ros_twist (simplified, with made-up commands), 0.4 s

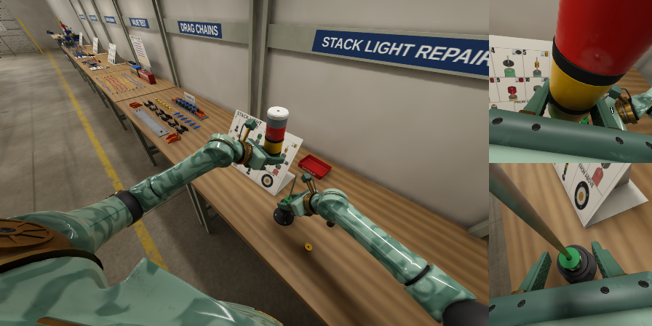R 511 26 116, 37 58 -73, 84 -54 -1, 66. L 530 108 311, 71 -57 -42, -62 -78 1, 55. Base. Camera 100 33 669, 67 29 -68, 40 -92 0

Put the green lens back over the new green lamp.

right_twist: {linear: {x: -0.015, y: -0.024, z: 0.029}, angular: {x: 0.00, y: 0.00, z: 0.00}}
right_gripper: {position: 0.066}
left_twist: {linear: {x: -0.004, y: -0.018, z: 0.000}, angular: {x: 0.00, y: 0.00, z: 0.00}}
left_gripper: {position: 0.046}
cmd_vel: {linear: {x: 0.000, y: 0.000}, angular: {z: 0.000}}
